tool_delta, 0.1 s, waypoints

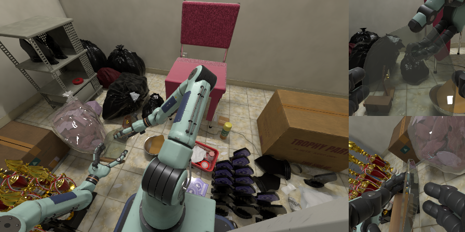R -331 741 509, -89 39 -25, 16 77 62, 50, tips 0 -37 177, 15 35 178, -15 36 178. L -378 795 442, 23 11 97, 97 2 -24, 131, tips 0 81 177, 15 -74 179, -15 -71 178. Camera 1094, 0 74 67, 100 0 0

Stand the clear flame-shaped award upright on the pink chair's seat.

R500500500500500500493t500505500i500496500m500496500 L501500500500499500485t500468503i500524502m500526501
